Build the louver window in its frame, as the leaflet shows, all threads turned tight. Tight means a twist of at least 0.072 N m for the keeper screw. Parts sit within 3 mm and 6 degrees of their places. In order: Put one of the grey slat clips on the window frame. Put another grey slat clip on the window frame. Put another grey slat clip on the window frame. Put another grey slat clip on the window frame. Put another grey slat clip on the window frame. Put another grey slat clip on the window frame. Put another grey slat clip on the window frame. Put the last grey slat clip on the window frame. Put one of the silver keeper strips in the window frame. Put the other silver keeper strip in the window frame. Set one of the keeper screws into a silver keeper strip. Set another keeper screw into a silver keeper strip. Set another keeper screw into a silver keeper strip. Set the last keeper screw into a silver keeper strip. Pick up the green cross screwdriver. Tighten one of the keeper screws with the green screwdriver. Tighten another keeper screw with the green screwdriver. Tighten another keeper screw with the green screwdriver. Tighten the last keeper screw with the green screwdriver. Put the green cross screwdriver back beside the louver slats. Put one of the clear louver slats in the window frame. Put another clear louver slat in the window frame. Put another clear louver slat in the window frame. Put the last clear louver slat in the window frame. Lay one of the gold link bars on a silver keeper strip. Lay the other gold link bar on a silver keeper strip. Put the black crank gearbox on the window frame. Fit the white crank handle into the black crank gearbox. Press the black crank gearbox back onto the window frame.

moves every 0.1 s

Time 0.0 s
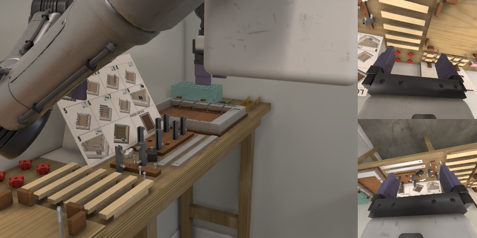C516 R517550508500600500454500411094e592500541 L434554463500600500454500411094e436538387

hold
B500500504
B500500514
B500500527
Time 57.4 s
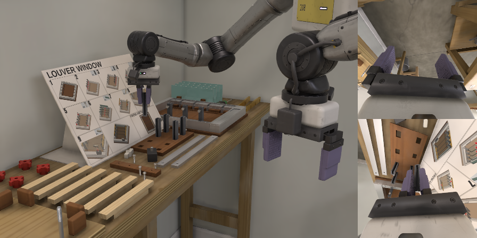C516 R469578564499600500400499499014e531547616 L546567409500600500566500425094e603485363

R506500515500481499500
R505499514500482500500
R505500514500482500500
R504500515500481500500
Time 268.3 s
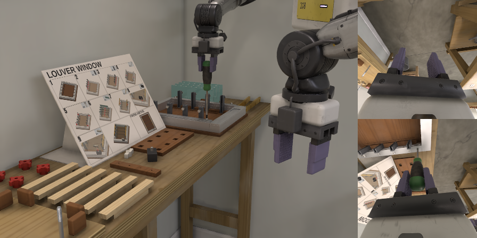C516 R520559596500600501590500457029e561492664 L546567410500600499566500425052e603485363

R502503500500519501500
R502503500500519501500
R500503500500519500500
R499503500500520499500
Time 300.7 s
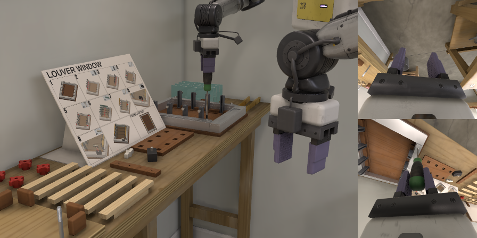C516 R520559597500600500508500400029e564497664 L546567410500600499566500425052e603485363

R501503500500528500500
R501503500500527500500
R499503500500527499500
R499503500500528499500
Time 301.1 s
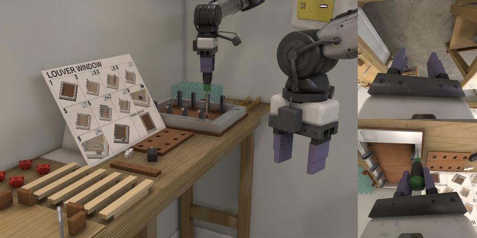C516 R520559597501600500468500405029e564497664 L546567410500600499566500425052e603485363

R501503500500528500500
R502503500500528501500
R501503500500527500500
R499503500500527499500
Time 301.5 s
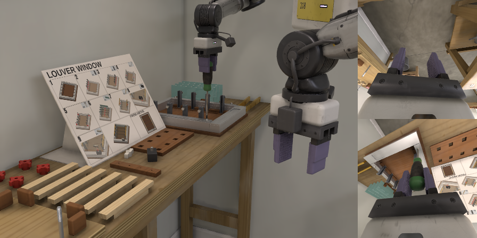C516 R520559597501600500434500425029e564497664 L546567410500600499566500425052e603485363

R501503500500528500500
R500503498501528500500
R501500500500520500500
R501499499500508500500
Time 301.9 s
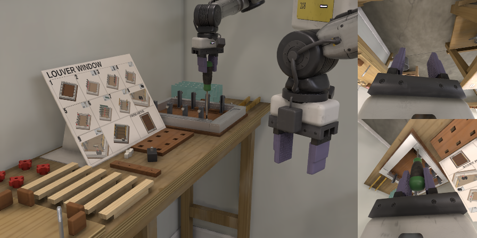C516 R520559597501600500413501450029e564498664 L546567410500600499566500425052e603485363

R501498500500499500500
R500499500500496500500
R499499500500496499500
R499498500
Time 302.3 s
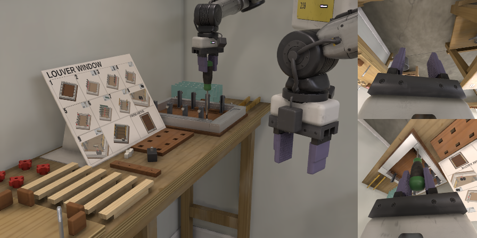C516 R520559596501600500416501446029e564498664 L546567410500600499566500425052e603485363

hold
R500497500
hold
hold
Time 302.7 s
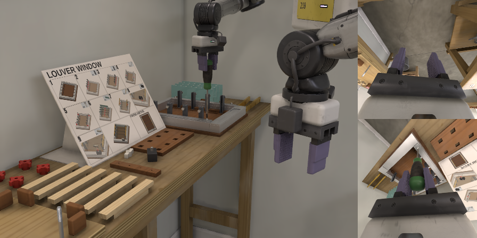C516 R520558596501600500416501446029e564498664 L546567410500600499566500425052e603485363

hold
R501500500500498501500
R502500500500495501500
R501500500500491500500
R498500500500488499500
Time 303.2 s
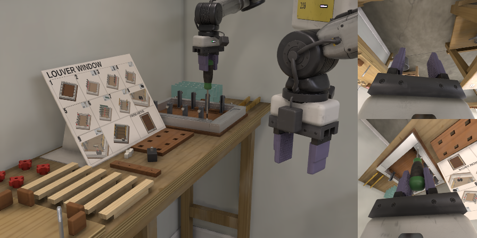C516 R521558596501600500420501440029e564497664 L546567410500600499566500425052e603485363

R499499500500485500500
R500499500500483500500
R501500500500482500500
R500500500500482500500
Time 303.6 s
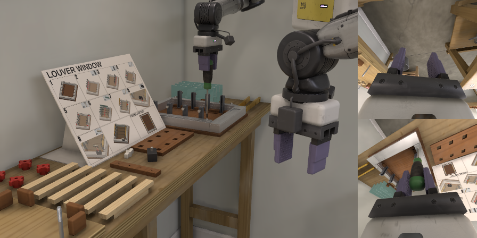C516 R520558596501600500437501423029e564498664 L546567410500600499566500425052e603485363

R500499500500482500500
R500499500500482500500
R500499501499482500500
R500499501499482500500
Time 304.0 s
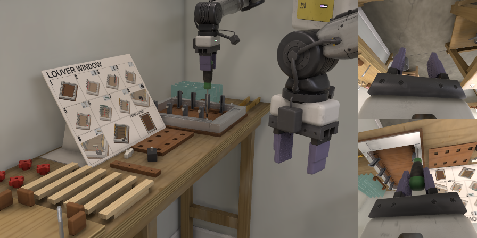C516 R520558596501600500460500408029e564497664 L546567410500600499566500425052e603485363

R500500501500483500500
R499500500500483500500
R500500499500482500500
R500499500500482500500
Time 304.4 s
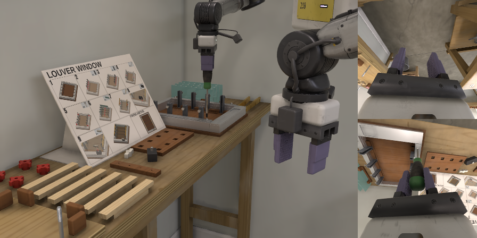C516 R520558597501600500485500401029e564497664 L546567410500600499566500425052e603485363

R500499500500482500500
R500499500500482500500
R500499500500482500500
R499499500500482500500
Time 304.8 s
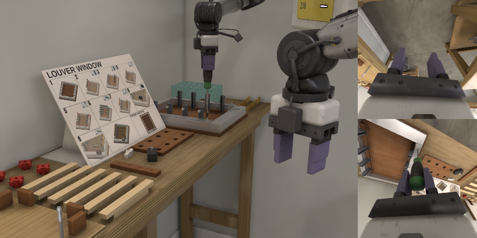C516 R520557596501600500512500401029e564496664 L546567410500600499566500425052e603485363

R499500500500483500500
R500500499500484500500
R500500499500485500500
R500500499500485500500
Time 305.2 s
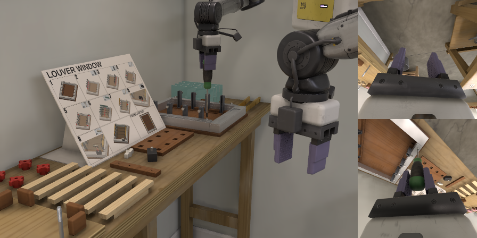C516 R520557596501600500536500407029e564497664 L546567410500600499566500425052e603485363

R500500500500486500500
R500499500500488500500
R500499501500489500500
R500500501500490500500
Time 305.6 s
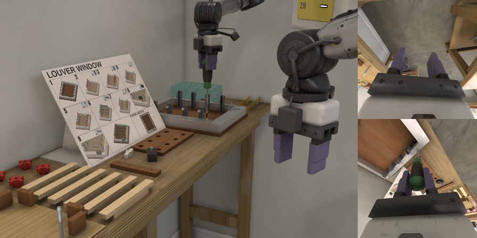C516 R520557596500600500553500415029e563497664 L546567410500600499566500425052e603485363

R500500500500492500500
R500500500500493500500
R500499500500494500500
R500499501500495500500
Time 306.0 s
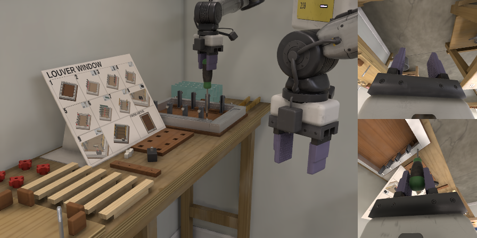C516 R520557596500600500562500422029e564496664 L546567410500600499566500425052e603485363

R500500500500496500500
R500500500500497500500
hold
R500500500
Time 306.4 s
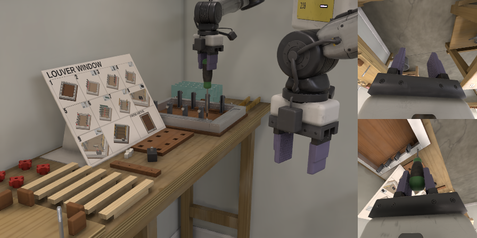C516 R520557596500600500565500424029e564496664 L546567410500600499566500425052e603485363

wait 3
R500500500
R500501500
R500502500
hold
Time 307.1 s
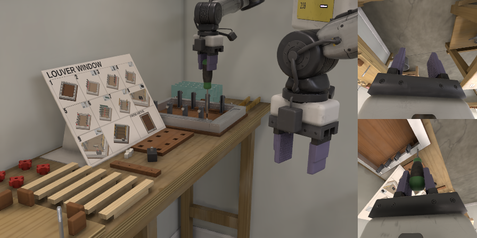C516 R520558596500600500565500424029e564497664 L546567410500600499566500425052e603485363

R500501500
R500501500
R500501500
R499501500
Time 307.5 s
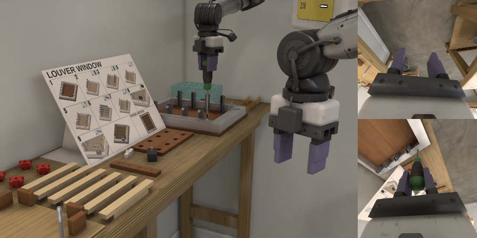C516 R520558596500600500565500424029e564497664 L546567410500600499566500425052e603485363

R499501500
R500501500
R500501500
R500501500
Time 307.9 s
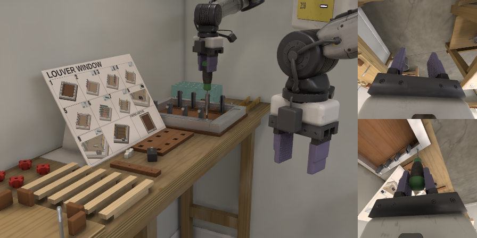C516 R520559596500600500565500424029e563497664 L546567410500600499566500425052e603485363

R500502500
hold
R501501500499500500500
R500500500500500500500
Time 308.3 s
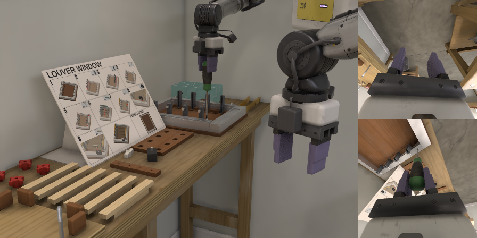C516 R520559597500600501565500424029e564497664 L546567410500600499566500425052e603485363

hold
hold
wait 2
R500499500
R500498500
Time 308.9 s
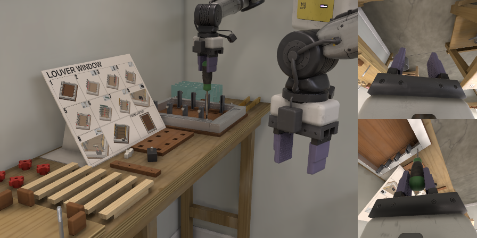C516 R520559596500600501565500424029e563497664 L546567410500600499566500425052e603485363

R500498500
R500497500
hold
hold
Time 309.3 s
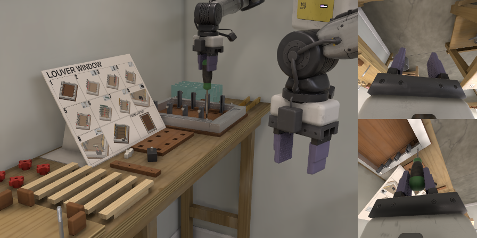C516 R520558596500600501565500424029e563497664 L546567410500600499566500425052e603485363

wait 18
R500499500
R500498500
R500497500
R500497500
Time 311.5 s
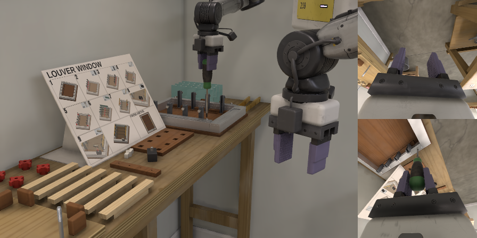C516 R520557596500600501565500424029e563497664 L546567410500600499566500425052e603485363

R500498500
hold
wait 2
R500499500500492500500
R500499500500477500500
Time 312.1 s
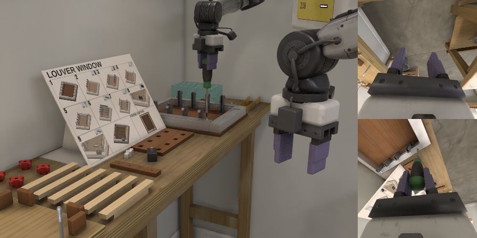C516 R520557596500600501569500427029e563496664 L546567410500600499566500425052e603485363

R500500500500467500500
R500500500500464500500
R500500500500463500500
R500499500500463500500
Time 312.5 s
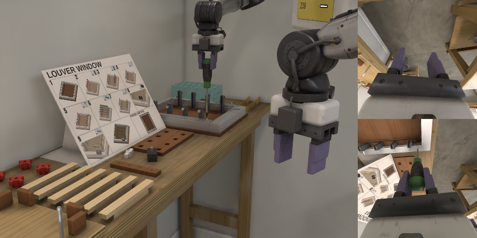C516 R520557596500600501596500470029e564496664 L546567410500600499566500425052e603485363

R500499499500463500500
R500500501499464500500
R500500501499464500500
R500500500500463500500
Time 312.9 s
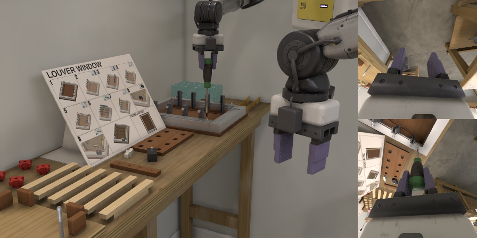C516 R520557597500600500597500524029e564495664 L546567410500600499566500425052e603485363

R501499500500463501500
R500500500500463500500
R500500501500471500500
R499500500500486500500
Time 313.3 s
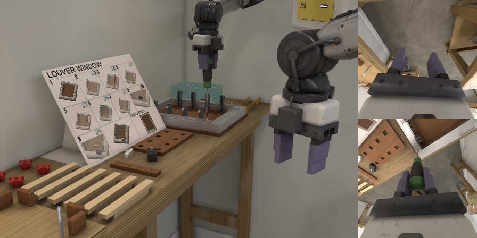C516 R520557597500600500576500565029e564495664 L546567410500600499566500425052e603485363

hold
R500499500500500500500
hold
hold
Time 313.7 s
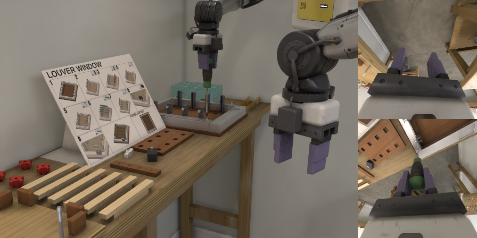C516 R520557597500600500571501570029e564495664 L546567410500600499566500425052e603485363

R500500500
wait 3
R500501500
R500502500
R500503500
R500502500
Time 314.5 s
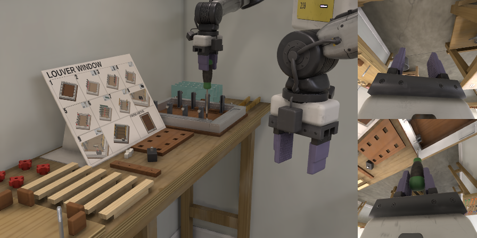C516 R520558597500600500571501570029e564495664 L546567410500600499566500425052e603485363

R500502500
R500502500
R500502499
R500502499
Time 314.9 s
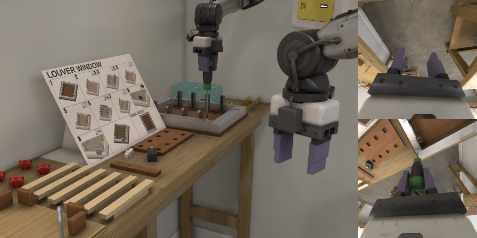C516 R520559596500600500571501570029e564496664 L546567410500600499566500425052e603485363

R499502500
hold
R500502500
R500500500
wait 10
R500501500
hold
hold
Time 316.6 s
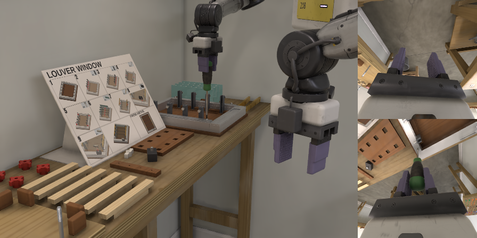C516 R520559597500600500571500570029e564496664 L546567410500600499566500425052e603485363

R500501500500502500500
R500502500500505500500
R500502500500507500500
R500501500500508500500
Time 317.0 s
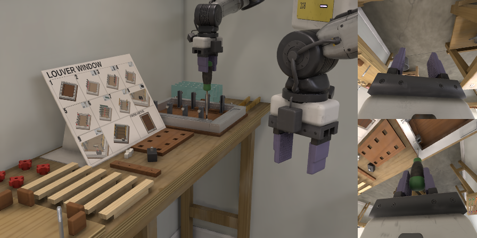C516 R520559597500600500575500566029e564496664 L546567410500600499566500425052e603485363

R500501500500509500500
R500502500500509500500
R500501500500508500500
R500501500500508500500
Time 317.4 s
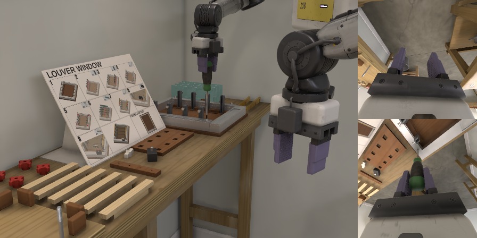C516 R520559597500600500583500556029e564496664 L546567410500600499566500425052e603485363

R500501500500508500500
R500501500500508500500
R500501500500508500500
R500502500500508500500
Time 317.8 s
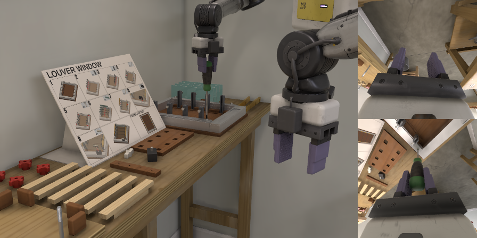C516 R520559597500600500589500546029e564496664 L546567410500600499566500425052e603485363

R500500500500497500500
hold
hold
hold
hold
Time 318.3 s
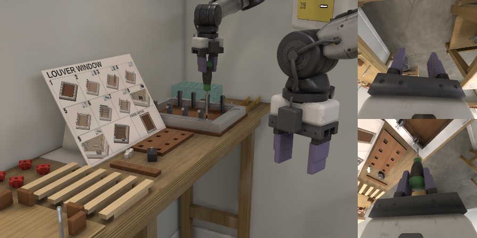C516 R520559597500600500588500548029e564496664 L546567410500600499566500425052e603485363

hold
R500501500
hold
R500502500
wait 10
R500503500
hold
R500503500500504500500
R500503500500511500500
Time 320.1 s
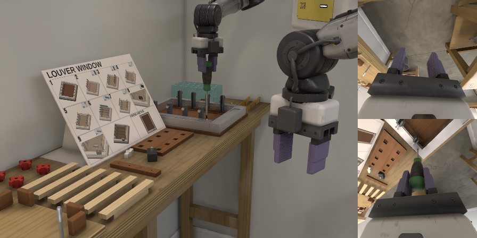C516 R520559597500600499588500547029e564496664 L546567410500600499566500425052e603485363

R500504500500516500500
R500503500500518500500
R502503498501519501500
R502503498501519501500
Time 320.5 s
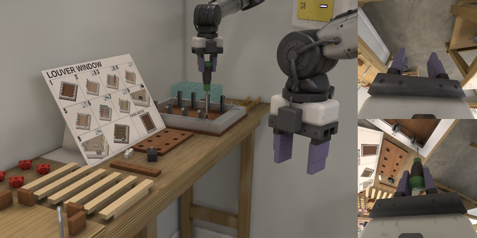C516 R520559597500600499597500526029e564497664 L546567410500600499566500425052e603485363

R500503500500519500500
R499503501499519499500
R500503500500518500500
R500504500500518500500
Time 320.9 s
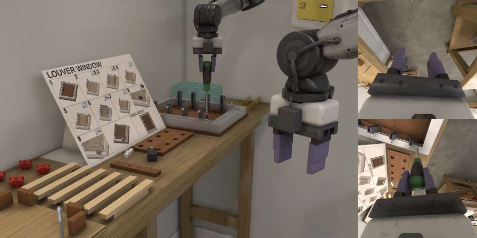C516 R520559597500600500600500496029e564497664 L546567410500600499566500425052e603485363

R500503500500519500500
R500503500500519500500
R502503500500519501500
R502503500500519501500
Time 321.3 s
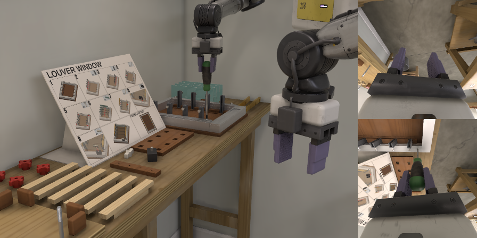C516 R520559597500600500595500469029e564497664 L546567410500600499566500425052e603485363

R500503500500518500500
R499504500500518499500
R501503500500519500500
R500503499501519500500
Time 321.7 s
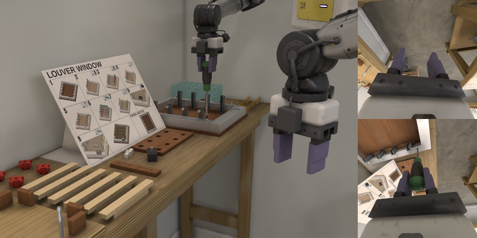C516 R520559597500600500583500445029e564497664 L546567410500600499566500425052e603485363

R500503498501519500500
R500503500500518500500
R502503500500518501500
R500503500500519500500
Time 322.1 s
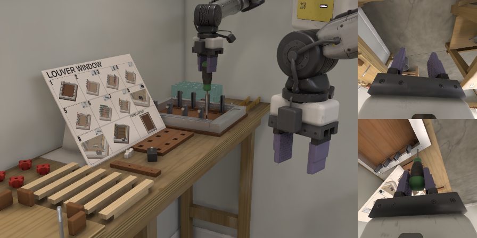C516 R520559597500600500568500427029e564498664 L546567410500600499566500425052e603485363

R501503500500519500500
R501503500500519500500
R501504500500518500500
R501503500500518500500
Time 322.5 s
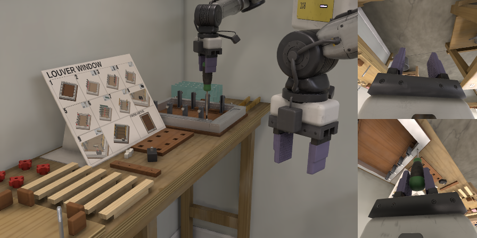C516 R520559597500600500543500410029e564498664 L546567410500600499566500425052e603485363

R501503500500519500500
R501503500500519500500
R499503500500519499500
R499504500500519499500
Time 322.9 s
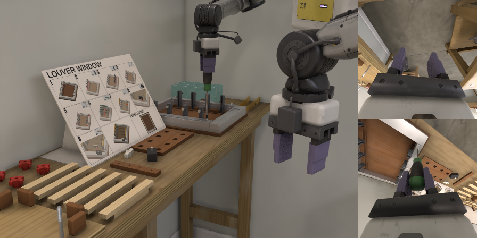C516 R520559597501600500517500401029e564498664 L546567410500600499566500425052e603485363

R501503500500518500500
R501503500500518500500
R501503500500519500500
R501504499501519500500
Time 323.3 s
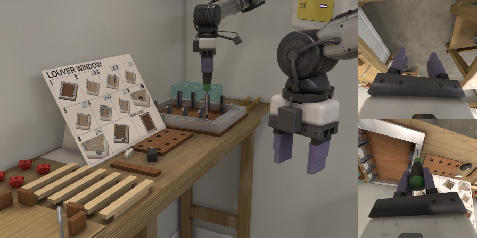C516 R520560597501600500493500400029e564498664 L546567410500600499566500425052e603485363

R501504499501518500500
R501503500500519500500
R501503500500519500500
R501503500500519500500
